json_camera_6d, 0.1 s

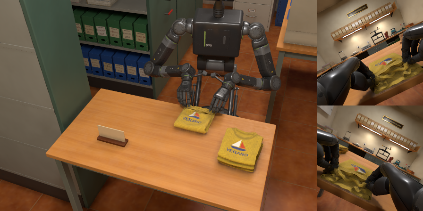R 166 -6 1915, 7 100 4, -34 6 -94, 0, tips 13 43 123, 21 52 126, 3 51 126, -13 47 122, -27 49 109. L 290 23 1871, -39 90 20, 33 -7 94, 0, tips 16 -38 125, 22 -49 125, 4 -49 125, -12 -46 121, -28 -49 109. Base. Camera 1260, -5 -77 -64
{"right": {"position": [0.166, -0.006, 1.915], "rotation": [0.939, -0.053, -0.339, -0.336, 0.064, -0.940], "gripper": 0.000, "thumb": [0.013, 0.043, 0.123], "index": [0.021, 0.052, 0.126], "middle": [0.003, 0.051, 0.126], "ring": [-0.013, 0.047, 0.122], "little": [-0.027, 0.049, 0.109]}, "left": {"position": [0.290, 0.023, 1.871], "rotation": [-0.860, -0.436, 0.266, 0.328, -0.071, 0.942], "gripper": 0.000, "thumb": [0.016, -0.038, 0.125], "index": [0.022, -0.049, 0.125], "middle": [0.004, -0.049, 0.125], "ring": [-0.012, -0.046, 0.121], "little": [-0.028, -0.049, 0.109]}, "base": [0.000, 0.000, 0.000]}

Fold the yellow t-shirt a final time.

{"right": {"position": [0.170, -0.010, 1.921], "rotation": [0.940, -0.054, -0.338, -0.335, 0.058, -0.940], "gripper": 0.000, "thumb": [0.018, 0.061, 0.116], "index": [0.020, 0.037, 0.120], "middle": [0.004, 0.043, 0.122], "ring": [-0.013, 0.048, 0.122], "little": [-0.027, 0.049, 0.109]}, "left": {"position": [0.292, 0.019, 1.877], "rotation": [-0.859, -0.435, 0.269, 0.327, -0.063, 0.943], "gripper": 0.000, "thumb": [0.018, -0.061, 0.115], "index": [0.019, -0.035, 0.119], "middle": [0.004, -0.044, 0.122], "ring": [-0.012, -0.046, 0.121], "little": [-0.028, -0.049, 0.109]}, "base": [0.000, 0.000, 0.000]}
